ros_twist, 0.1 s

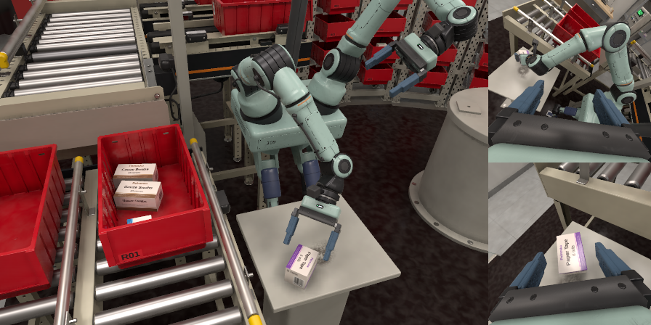R 510 -201 80, 52 -54 -67, -72 -69 0, 94. L 302 67 415, -5 -83 -55, -91 -19 37, 94. Camera 1016 -524 787, -76 23 -60, 29 96 0

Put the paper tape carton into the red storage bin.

right_twist: {linear: {x: 0.044, y: -0.046, z: -0.115}, angular: {x: 0.00, y: 0.00, z: 0.04}}
right_gripper: {position: 0.094}
left_twist: {linear: {x: 0.000, y: 0.000, z: 0.000}, angular: {x: 0.00, y: 0.00, z: 0.00}}
left_gripper: {position: 0.094}
